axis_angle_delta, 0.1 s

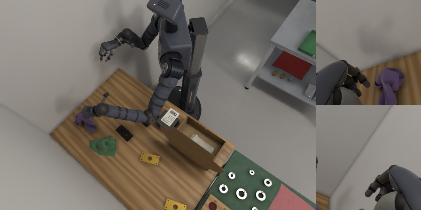R 484 19 322, 57 43 -70, 61 35 71, 13, tips 15 27 124, 15 66 125, 7 44 74, -10 41 66, -21 39 59. L 598 330 186, 13 -6 -99, -91 38 -14, 29, tips 15 -17 124, 15 -76 125, 7 -44 74, -10 -41 66, -21 -39 59. Base. Camera 183 918 1386, -1 -45 -89, -99 11 -5

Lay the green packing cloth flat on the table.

right position: 0.0 0.0 0.0; gripper: 1.3; thumb: 0.0 0.0 0.0; index: 0.0 0.1 0.0; middle: 0.0 -0.1 -0.1; ring: 0.0 0.0 0.0; little: 0.0 0.0 0.0
left position: 0.2 3.2 -1.6; rotation: 0.37 0.65 -0.67 1.5; gripper: 2.8; thumb: -0.1 0.0 0.0; index: 0.0 0.0 0.0; middle: 0.0 0.0 -0.1; ring: 0.0 0.0 0.0; little: 0.1 0.0 -0.1
